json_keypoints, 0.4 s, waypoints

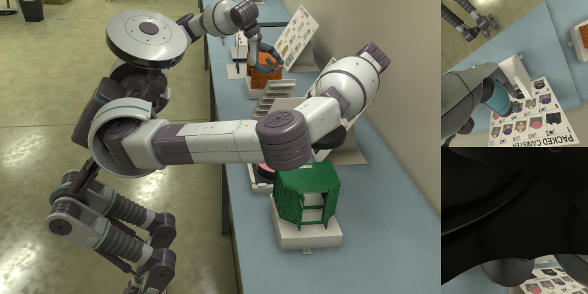R 692 -111 243, 1 0 -100, -91 42 -1, 12, tips 22 44 154, 31 75 154, 6 77 155. L 628 293 278, 88 -2 -47, 46 18 87, 3, tips 21 -41 153, 24 -75 155, 9 -54 93. Base. Camera 275 -1255 933, 7 83 -55, 100 -8 0
{"right": {"points": [691.5, -110.6, 363.3, 706.9, -117.7, 243.4, 678.0, -104.5, 243.1], "thumb": [21.6, 43.7, 153.7], "index": [30.6, 75.5, 154.3], "middle": [6.4, 76.5, 154.6]}, "left": {"points": [522.5, 295.6, 334.3, 633.8, 295.5, 287.9, 623.1, 291.4, 268.1], "thumb": [21.3, -41.1, 153.0], "index": [23.7, -74.7, 155.0], "middle": [8.7, -54.0, 92.7]}, "base": [0.0, 0.0, 0.000]}

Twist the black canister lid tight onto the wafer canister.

{"right": {"points": [597.3, -64.1, 274.9, 606.5, -65.4, 154.8, 586.1, -63.6, 155.0], "thumb": [25.4, 74.8, 141.6], "index": [29.6, 56.5, 146.8], "middle": [6.7, 66.3, 149.7]}, "left": {"points": [523.0, 295.8, 334.0, 634.2, 295.8, 287.6, 623.6, 291.7, 267.7], "thumb": [21.3, -41.6, 153.0], "index": [23.3, -75.4, 154.9], "middle": [8.7, -54.0, 92.8]}, "base": [-0.2, -0.1, 0.000]}
